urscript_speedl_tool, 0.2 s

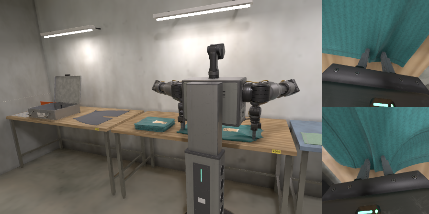R 694 631 1507, 0 100 0, 48 0 88, 32. L 170 631 1798, 0 100 0, -48 0 -88, 33. Base. Camera 646, -1 23 97, 100 6 0

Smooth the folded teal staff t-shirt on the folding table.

speedl(in_tool([0.001, 0.021, 0.004, 0.00, 0.00, 0.00]), a=5) # right
rq_move(197) # right
speedl(in_tool([0.001, -0.017, 0.005, 0.00, 0.00, 0.00]), a=5) # left
rq_move(196) # left
set_base([0.000, 0.000, 0.00])
